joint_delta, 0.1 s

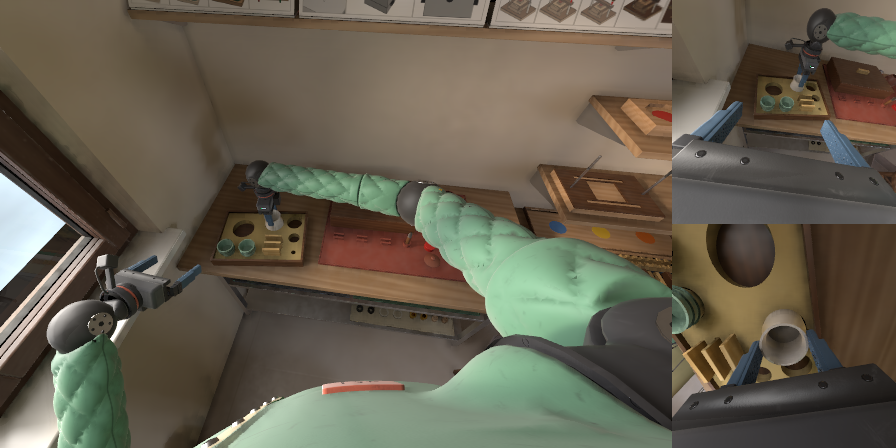R joints 56 13 -78 72 57 -83 -19, 817 74 77, 0 0 -100, 97 -24 0, 61. L joints -20 12 15 141 43 -67 -23, 532 297 286, 78 -37 -50, -43 -90 0, 110. Torso joints 915. Base. Head -13 52. Camera 134 -14 866, 59 -14 -79, -22 -97 0

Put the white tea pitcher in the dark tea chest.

R500500500500500499500514 L500500500500500500500500 B500500500 E501500
